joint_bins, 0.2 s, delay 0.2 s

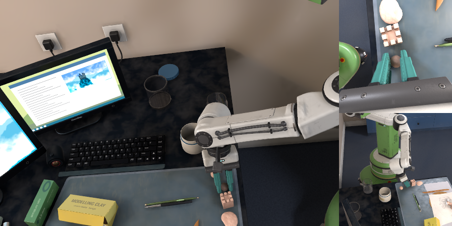R joints -115 81 108 79 -62 -79 66, 404 551 22, -30 25 -92, 62 79 1, 23. Torso joints 380. Camera 30 923 993, 55 -36 -75, -69 -71 -16

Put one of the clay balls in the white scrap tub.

128 132 128 130 123 127 129 60 128
